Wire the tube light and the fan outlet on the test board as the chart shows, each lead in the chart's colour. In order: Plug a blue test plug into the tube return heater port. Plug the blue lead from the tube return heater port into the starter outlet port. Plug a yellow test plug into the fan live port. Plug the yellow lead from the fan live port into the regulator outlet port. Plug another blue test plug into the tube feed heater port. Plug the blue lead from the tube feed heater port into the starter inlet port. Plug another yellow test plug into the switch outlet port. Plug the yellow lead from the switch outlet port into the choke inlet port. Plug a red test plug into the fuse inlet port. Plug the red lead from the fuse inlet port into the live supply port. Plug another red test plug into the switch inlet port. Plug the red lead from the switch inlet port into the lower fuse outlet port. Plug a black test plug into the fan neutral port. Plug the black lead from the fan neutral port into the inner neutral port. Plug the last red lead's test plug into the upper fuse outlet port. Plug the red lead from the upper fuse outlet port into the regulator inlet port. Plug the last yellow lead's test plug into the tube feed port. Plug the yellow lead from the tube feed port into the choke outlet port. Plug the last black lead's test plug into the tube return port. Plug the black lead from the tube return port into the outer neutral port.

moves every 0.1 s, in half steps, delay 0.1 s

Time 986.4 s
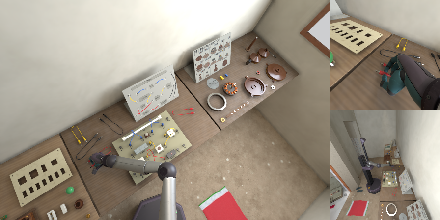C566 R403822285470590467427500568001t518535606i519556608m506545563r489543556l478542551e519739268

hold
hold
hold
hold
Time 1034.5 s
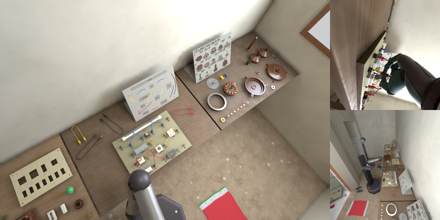C566 R484813272560535571426491567001t519534607i520554609m506545563r489543556l478542551e486716257

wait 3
R504500498
R504502498
R506504499
R504506500
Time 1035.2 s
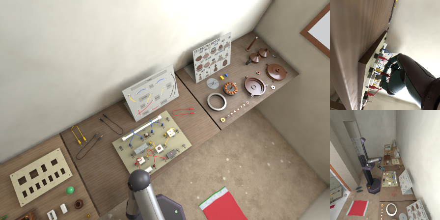C566 R484813272560535571426492567001t519534607i520554609m506545563r489543556l478542551e486716257

R504506500
R504506498
R504506498e484504494
R502506499e476500489
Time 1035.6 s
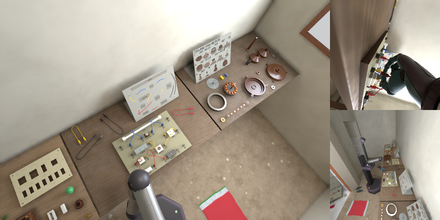C566 R485814273560535571426492567001t519534607i520554609m506545563r489543556l478542551e485717257

R502506499
R502506499
R504508498
R504508498
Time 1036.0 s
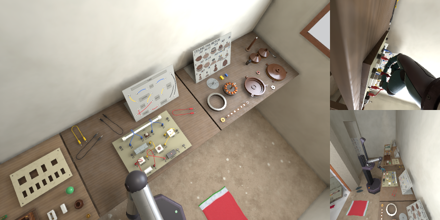C566 R485816273560535571426492567001t519534607i520554609m506545563r489543556l478542551e482718256

R502508499
R502508499t501505497
Rt501506496i500490493
R502498499t502508495i501488492
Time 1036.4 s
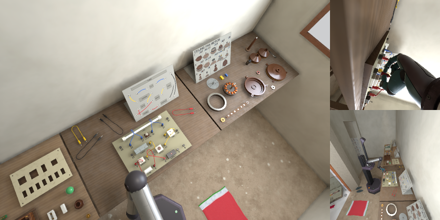C566 R485817273560535572426492567001t518534607i520554609m506545563r489543556l478542551e482719256

hold
Ri499487491
Ri501488492
hold
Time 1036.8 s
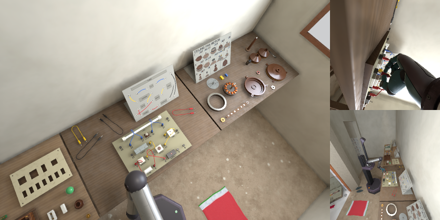C566 R485817272560535571426492567001t518534607i519554609m506545563r489543556l478542551e482718256

hold
hold
Rt501505497i501491494m500500499
Rt501504497
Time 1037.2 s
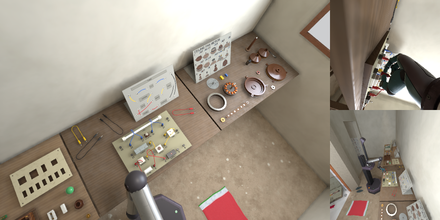C566 R485816273560535571426492567001t519534607i520554609m506545563r489543556l478542551e482718256

R501500497
R502502495t500505497i497489492
R501504493t501507496i497487491m500500501
R501504493t502508495i498486490
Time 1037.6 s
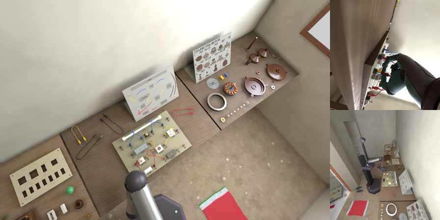C566 R485816273560535571426492567001t519534607i524554610m506545562r489543556l478542551e482718256

R499504494t502504497i500491494
R498504496t502505496
Rt501507496i502490493
Rt502508495i503488492
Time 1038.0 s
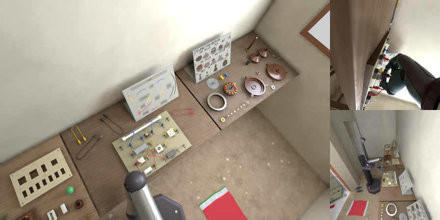C566 R484817272560535571426492567001t519534607i519554609m506545563r489543556l478542551e481720256

Rt502510495i503487491
Rt502511493i502485489
Rt502512493
hold
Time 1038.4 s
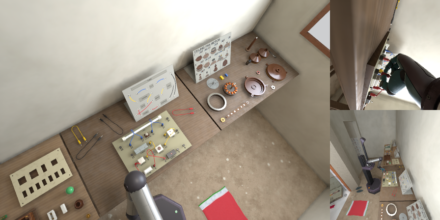C566 R484817272560535571426492567001t518534607i519554609m506545563r489543556l478542551e481720256

hold
Rt503514491i504483487
Rt502516490i504481486
Rt503517490i505481485
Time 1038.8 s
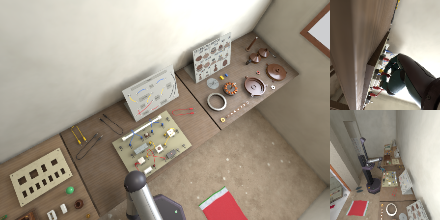C566 R484817272560535571426492567001t519534607i519554609m506545563r489543556l478542551e481720256

R500502500
hold
R500504500
R500506500
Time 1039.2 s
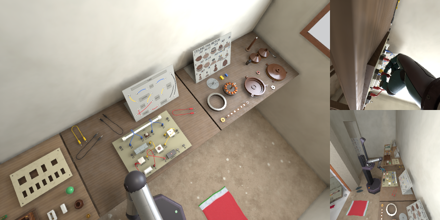C566 R484818272561535571426492567001t518534607i519554609m506545563r489543556l478542551e481720256

R500506500
R500506500
R500506500
hold
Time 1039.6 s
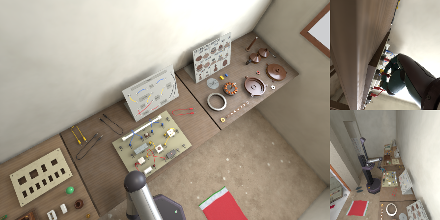C566 R484818272561535571426492567001t518534607i519554609m506545563r489543556l478542551e481721256

R500508500
R500510500
R500510500
R499510498
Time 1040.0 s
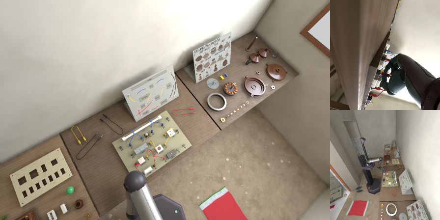C566 R484819272561535571426492567001t518534607i519554609m506545563r489543556l478542551e481721256

R499510498
R500510500
R500508500
R500508500
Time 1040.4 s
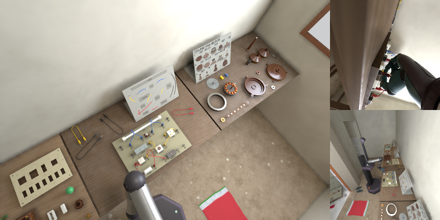C566 R484820272561535571426492567001t518534607i519554609m506545563r489543556l478542551e480722256

R500508500
R500510500
hold
hold
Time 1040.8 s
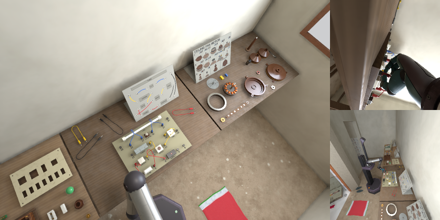C566 R484820272560535571426492567001t517534607i519554609m506545563r489543556l478542551e480723256

hold
R501502497t503512494i503486490
R501498497t501504498i501495497
R501494497t500499500i500501500
R499492498t500496501i499503500
R498490496t500494501i499506499
